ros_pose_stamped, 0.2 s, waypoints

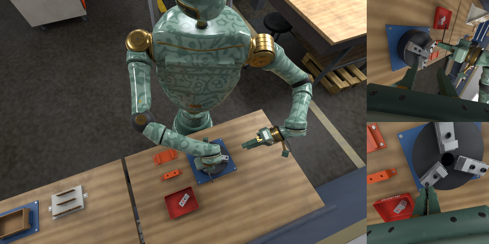R 434 61 131, 1 0 -100, -37 93 0, 5. L 353 241 224, 20 -74 -64, 17 -62 77, 42. Base. Camera 649 -25 1029, -45 -4 -89, -6 100 -1
right_pose: {position: {x: 0.4339, y: 0.0612, z: 0.1306}, orientation: {x: -0.190, y: 0.982, z: -0.001, w: 0.004}}
right_gripper: {position: 0.0047}
left_pose: {position: {x: 0.3525, y: 0.2409, z: 0.2236}, orientation: {x: 0.898, y: 0.122, z: 0.054, w: 0.419}}
left_gripper: {position: 0.0419}
base: {forward: 0.0000, left: 0.0000, turn_left: 0.000}

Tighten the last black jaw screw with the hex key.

right_pose: {position: {x: 0.4336, y: 0.0607, z: 0.1302}, orientation: {x: -0.177, y: 0.984, z: 0.002, w: 0.001}}
right_gripper: {position: 0.0000}
left_pose: {position: {x: 0.3523, y: 0.2407, z: 0.2237}, orientation: {x: 0.898, y: 0.122, z: 0.054, w: 0.419}}
base: {forward: 0.0000, left: 0.0001, turn_left: 0.000}
